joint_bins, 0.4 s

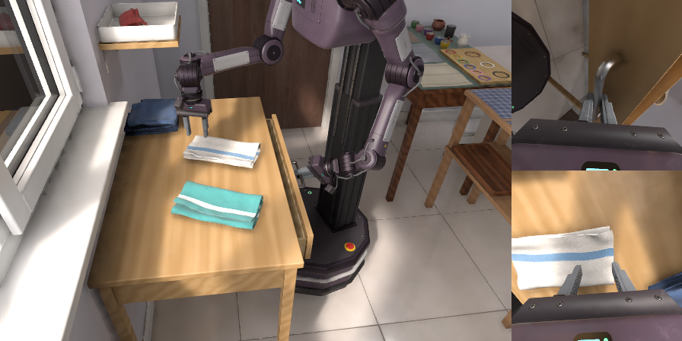R joints 17 -9 0 74 -69 -93 18, 484 -73 834, 0 9 -100, 81 -59 -6, 53. L joints -40 -6 20 71 -58 3 60, 161 94 677, 56 -63 -54, 59 -15 79, 12. Torso joints 824. Base. Camera 707 1033 1577, -29 -72 -64, -93 37 0

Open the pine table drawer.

128 128 128 128 128 128 128 123 116 133 130 122 122 142 119 0 128 128 128 128
